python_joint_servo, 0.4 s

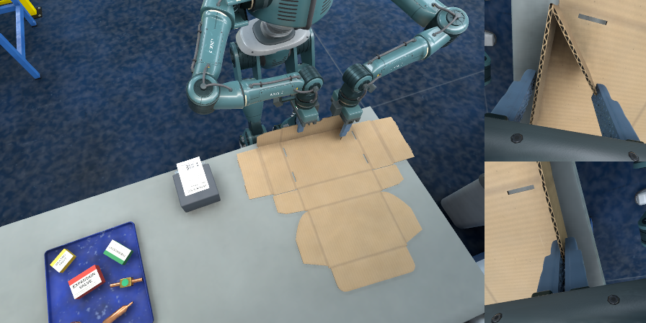R joints 76 32 -94 119 66 -86 3, 373 -83 60, 14 -1 -99, -99 7 -14, 3. L joints 81 25 -97 108 71 -82 -9, 410 47 61, 13 0 -99, 99 -8 13, 64. Torso joints 385. Base. Camera 781 -430 876, -39 13 -91, 33 94 -1
right.servo_j([1.331, 0.565, -1.647, 2.082, 1.152, -1.503, 0.051])
right.gripper.move(0.003)
left.servo_j([1.407, 0.433, -1.692, 1.886, 1.239, -1.423, -0.153])
left.gripper.move(0.064)
torso.move(0.385)
base.move(0.000, 0.000, 0.000)

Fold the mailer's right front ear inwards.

right.servo_j([1.351, 0.579, -1.628, 2.106, 1.181, -1.519, 0.040])
right.gripper.move(0.045)
left.servo_j([1.400, 0.407, -1.691, 1.892, 1.233, -1.434, -0.121])
left.gripper.move(0.010)
